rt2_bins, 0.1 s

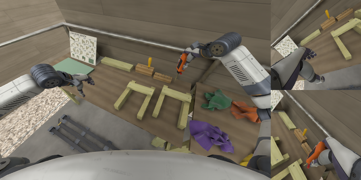R 602 -291 338, 11 17 -98, 99 6 12, 39, tips 10 15 128, 20 70 129, 2 68 124, -10 42 58, -22 41 53. L 471 288 253, 0 0 -100, -97 26 0, 81, tips 15 1 124, 21 -95 125, 4 -95 126, -12 -96 122, -28 -97 106. Base. Head 0 52. Camera 126 -1 684, 62 0 -79, 0 -100 0

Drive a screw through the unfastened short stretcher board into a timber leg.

0 144 124 120 128 129 121 192 128 128 128 128 128 128 128 128 128 128 128 128 128 128 128 128 128 128 128 128 128 39 128 128 128 128 128 128 128 128 128 128 128 128 128 128 128 128 128 128 128 128
